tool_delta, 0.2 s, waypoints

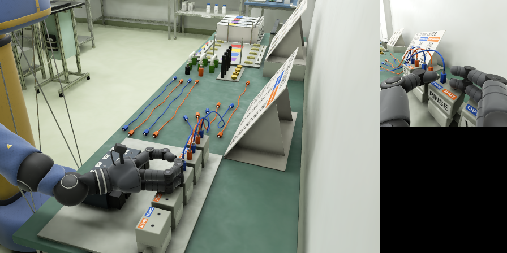R -20 508 716, 91 -2 41, 41 -5 -91, 24, tips 0 -24 159, 15 22 160, -15 23 160. Camera 622, 1 49 87, 100 -2 0

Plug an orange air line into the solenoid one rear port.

R516500463500501500499t500500500i500500500m500499500
